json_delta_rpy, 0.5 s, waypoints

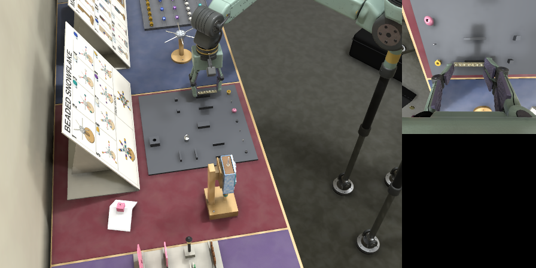R 771 -52 37, 1 0 -100, 100 -2 1, 63. Base. Camera 980 1059 1110, -11 -65 -75, -98 17 0

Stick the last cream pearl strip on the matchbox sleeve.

{"arm": {"position": {"x": -36.3, "y": 6.8, "z": 125.2}, "rotation": {"roll": -15.2, "pitch": -19.0, "yaw": -14.7}, "grip": 0.50}}
